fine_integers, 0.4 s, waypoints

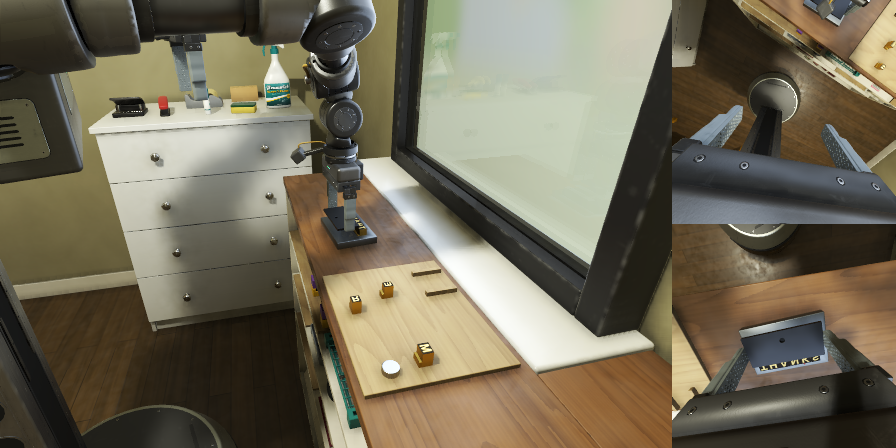R 565 -106 52, -1 0 -100, 21 98 0, 103. L 315 -35 323, 0 0 -100, 0 -100 0, 110. Camera 172 -784 424, 44 78 -45, 87 -50 -2
56463,-10608,5152,-3291,-31184,-44,10312,31482,-3528,32329,-31408,-9,7,11000

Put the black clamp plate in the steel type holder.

56380,-10515,4941,-3295,-31185,-38,9325,31480,-3492,32333,-31412,-9,3,11000
